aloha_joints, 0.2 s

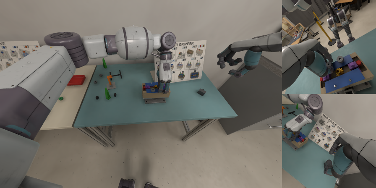R joints 124 77 -84 125 84 -67 25, 614 -297 300, 0 -1 -100, 90 43 0, 13, tips 24 34 133, 26 82 135, 9 54 93. L joints 111 23 -92 88 124 -91 -98, 618 -35 129, -2 -2 -100, 95 30 -2, 15, tips 23 -40 153, 34 -74 154, 8 -77 154. Torso joints 458. Base. Head 11 51. Camera 202 15 561, 62 12 -77, 18 -98 0
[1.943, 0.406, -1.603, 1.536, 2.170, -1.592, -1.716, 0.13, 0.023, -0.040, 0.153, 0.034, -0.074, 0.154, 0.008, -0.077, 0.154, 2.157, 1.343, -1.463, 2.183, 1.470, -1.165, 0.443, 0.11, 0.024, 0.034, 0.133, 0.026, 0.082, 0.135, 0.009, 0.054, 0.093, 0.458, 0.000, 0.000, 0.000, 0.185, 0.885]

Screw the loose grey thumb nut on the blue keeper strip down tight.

[1.953, 0.339, -1.618, 1.491, 2.148, -1.728, -1.886, 0.00, 0.021, -0.057, 0.148, 0.032, -0.065, 0.151, 0.008, -0.069, 0.151, 2.155, 1.343, -1.463, 2.184, 1.469, -1.162, 0.444, 0.12, 0.024, 0.034, 0.133, 0.025, 0.082, 0.135, 0.009, 0.054, 0.093, 0.459, 0.000, 0.000, 0.000, 0.185, 0.885]
